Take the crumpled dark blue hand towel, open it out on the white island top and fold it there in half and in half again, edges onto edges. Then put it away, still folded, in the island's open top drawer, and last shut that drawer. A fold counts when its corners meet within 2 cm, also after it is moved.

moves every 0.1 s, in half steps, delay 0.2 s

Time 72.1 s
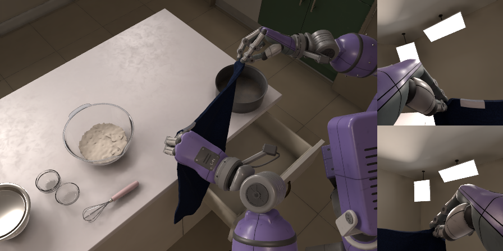C555 R541665421418546465443428540000t514540625i526546624m505552626r490543555e661692426 L498661354456569558573565478000t513460625i520451625m503450626r488453622e544690260

R529488509525520481500e512478476 L509500519504518499500
R528490505523520480500e509480478 L508502515504518499500
R529490503522520482500e509482478 L508502515504516501500
R528492498520520483500e507484479 L505502512504516501500
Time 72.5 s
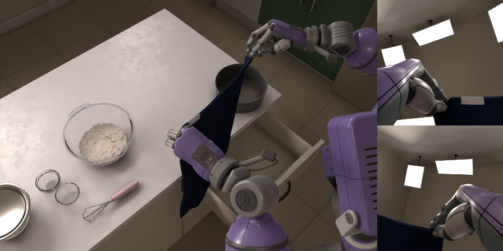C555 R546663424423562487438430536000t514540625i526546624m505552626r490543555e664687421 L500661358465567566569566470000t513460625i520451625m503450626r488453622e542693260

R523492499516516488500e505488483 L505500512504512501500
R513496500509510492500e502494492
Re501498498
hold
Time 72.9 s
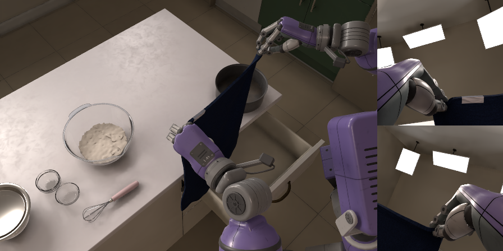C555 R552661425430571506435433535000t514540625i526546624m505552626r490543555e665684417 L502662361472565571566567465000t513460625i520451625m503450626r488453622e541696261

hold
hold
hold
hold
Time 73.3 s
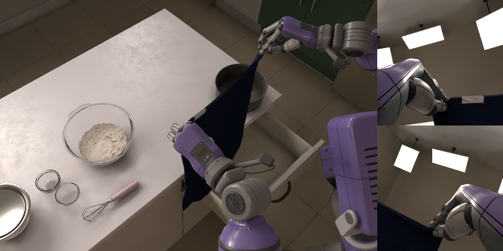C555 R553661425431572508434433535000t514540625i526546624m505552626r490543555e665684417 L502662361472564571565567465000t513460625i520451625m503450626r488453622e541696261

hold
hold
hold
hold
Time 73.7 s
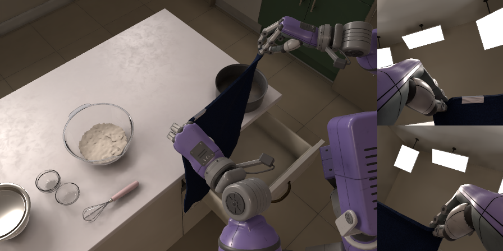C555 R553661425431572508434433535000t514540625i526546624m505552626r490543555e665684417 L502662361472564571565567465000t513460625i520451625m503450626r488453622e541696261

hold
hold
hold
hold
